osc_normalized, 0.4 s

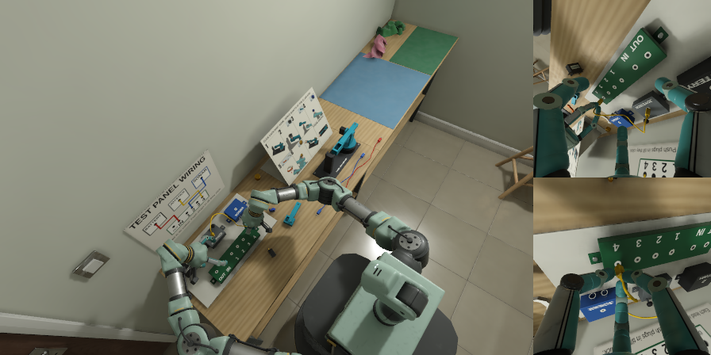R 595 -7 902, 18 29 -94, 49 80 34, 10, tips 0 -21 146, 8 4 147, -8 4 147. L 599 183 973, -12 -39 -92, 28 87 -40, 104, tips 0 60 147, 52 -30 147, -52 -30 146. Base. Camera 142 212 2069, 41 -34 -85, -75 -65 -10

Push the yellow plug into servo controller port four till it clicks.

[-0.003, 0.002, -0.043, 0.000, 0.000, 0.000, 1.00, 0.000, 0.000, 0.000, 0.056, 0.011, 0.039, -0.056, 0.011, 0.033, 0.000, 0.000, 0.000, 0.000, 0.000, 0.000, -0.47, 0.000, 0.000, 0.000, 0.000, 0.000, 0.000, 0.000, 0.000, 0.000, 0.000, 0.000, 0.000]
